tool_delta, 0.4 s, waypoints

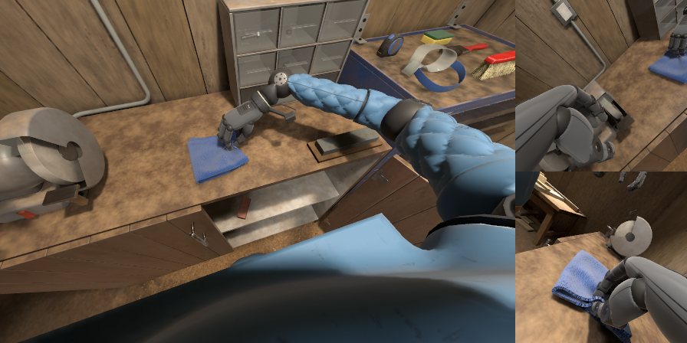R -75 409 359, -29 95 -13, -87 -31 -38, 3, tips 17 40 122, 25 59 124, 6 59 124, -13 56 121. L -411 150 79, 1 100 -7, 16 -7 -98, 34, tips 16 -22 123, 26 -72 125, 6 -72 124, -15 -73 121. Camera 1285, 0 84 54, 100 0 0

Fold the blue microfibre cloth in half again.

R499494499512500500520t499489501i500507501m500508501r499509500 Lt500500500i501500500r500500500
